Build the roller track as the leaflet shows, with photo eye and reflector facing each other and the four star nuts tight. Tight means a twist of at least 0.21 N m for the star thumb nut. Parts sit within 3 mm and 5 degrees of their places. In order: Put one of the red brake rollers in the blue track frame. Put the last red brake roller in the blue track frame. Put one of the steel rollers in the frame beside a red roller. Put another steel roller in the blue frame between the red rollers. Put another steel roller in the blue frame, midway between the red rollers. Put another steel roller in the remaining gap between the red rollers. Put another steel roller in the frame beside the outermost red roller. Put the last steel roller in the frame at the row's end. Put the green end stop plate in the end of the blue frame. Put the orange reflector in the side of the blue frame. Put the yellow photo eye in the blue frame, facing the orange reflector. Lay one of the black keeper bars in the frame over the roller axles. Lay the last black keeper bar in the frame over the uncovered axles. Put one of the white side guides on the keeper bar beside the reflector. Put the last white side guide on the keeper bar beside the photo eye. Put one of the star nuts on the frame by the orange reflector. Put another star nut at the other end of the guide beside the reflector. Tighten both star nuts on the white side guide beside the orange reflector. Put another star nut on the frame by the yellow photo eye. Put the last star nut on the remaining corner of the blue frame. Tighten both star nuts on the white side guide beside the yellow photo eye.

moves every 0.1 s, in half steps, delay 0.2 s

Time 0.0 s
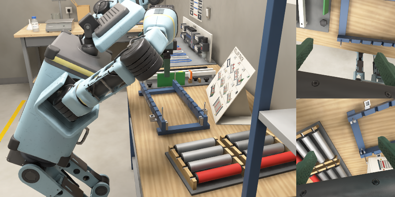C524 R513593527500600500491500600110e493560456 L510590647500600500509500400110e439553672

hold
R498494501e515516503 L500492500
R498478501e534532509 L497476499e492472493
R499460498499500498500e539530517 L497460499501500497500e487450489
R497448499e532516521 L497448499e486442487
R498448501e514492517 L497446499e492442486
R500454500500500500500e499470507 L500454500e496448489
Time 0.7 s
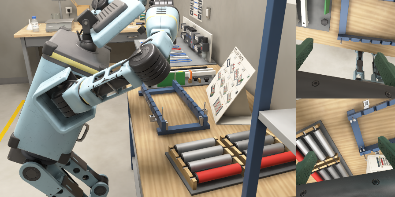C524 R513586527501600499491501600110e498564458 L510583647501600500509500400110e438547670

R502468499e494466501 L503468501e498452492
R504488500501500502500e494476497 L505488502499500503500e501462497
R505502502 L505502502
R503506501 L503506501
hold
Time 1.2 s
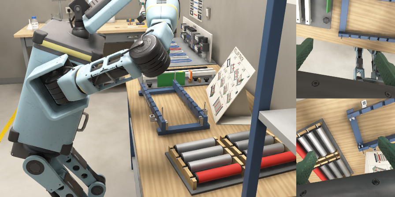C524 R513577527501600500491500600110e499558460 L510574647500600500509500400110e437533668

hold
hold
hold
L499500503
L496498509
